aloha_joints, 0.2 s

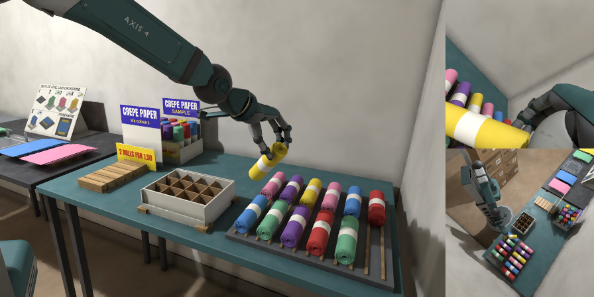R joints 85 17 106 1 -17, 115 -622 213, -15 -35 -93, 31 -91 29, 33, tips 15 23 124, 21 71 125, 4 72 125. Torso joints 558. Base. Camera -407 -233 432, 85 -41 -32, -43 -90 0
[1.489, 0.300, 1.853, 0.021, -0.304, 0.35, 0.015, 0.023, 0.124, 0.021, 0.071, 0.125, 0.004, 0.072, 0.125, 0.558, 0.000, 0.000, 0.000]

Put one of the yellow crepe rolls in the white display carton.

[1.448, 0.276, 1.888, -0.015, -0.420, 0.20, 0.016, 0.041, 0.120, 0.020, 0.059, 0.122, 0.004, 0.065, 0.123, 0.558, 0.000, 0.000, 0.000]
